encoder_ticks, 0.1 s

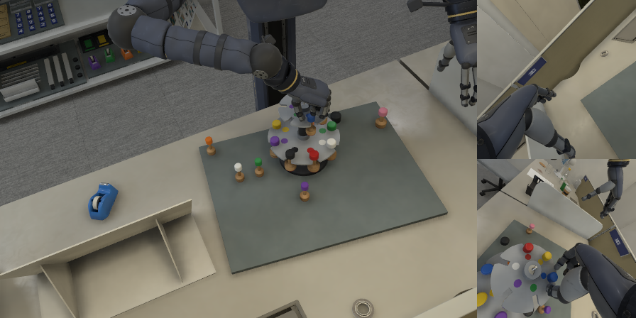R joints 97 40 -101 103 110 -48 -28, 494 -51 225, 1 0 -100, 13 99 1, 18, tips 15 23 125, 15 70 125, 7 44 72, -10 41 64, -22 40 57. L joints 62 46 -39 109 51 -97 41, 570 250 302, 0 0 -100, -100 0 0, 96, tips 15 12 123, 21 -106 124, 4 -106 125, -13 -107 122, -28 -104 102. Torso joints 679. Camera 1249 -313 1045, -63 6 -77, 21 97 -10
3156,2501,894,3221,3302,1504,1735,18,15,23,125,15,70,125,7,44,72,-10,41,64,-22,40,57,2751,2576,1602,3290,2632,945,2513,96,15,12,123,21,-106,124,4,-106,125,-13,-107,122,-28,-104,102,679

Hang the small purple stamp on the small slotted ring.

3169,2499,915,3207,3325,1474,1723,18,15,24,125,15,69,125,7,44,74,-10,41,64,-21,40,59,2751,2576,1602,3290,2632,945,2513,96,15,12,123,21,-106,124,4,-106,125,-13,-107,122,-28,-104,102,679
